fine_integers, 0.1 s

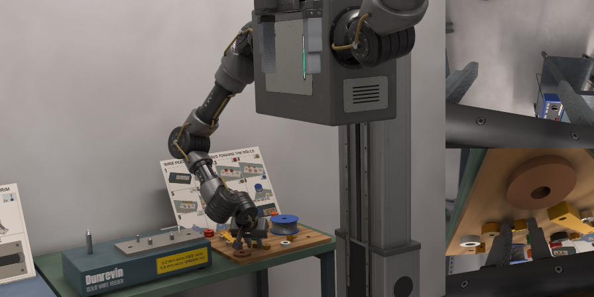R 34 -412 793, -42 -51 -75, 78 -63 0, 23. L 411 482 1386, 0 0 -100, 0 100 0, 110. Base. Camera 849 1226 1417, -40 -90 -17, -91 41 -5
3450,-41171,79290,24259,11553,-9137,2300,41117,48190,138595,3,-31407,2,11000,0,0,0

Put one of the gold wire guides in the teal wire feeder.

3234,-41453,79207,24140,11494,-9274,2300,41070,48152,138606,4,-31408,-1,11000,1,-2,-3
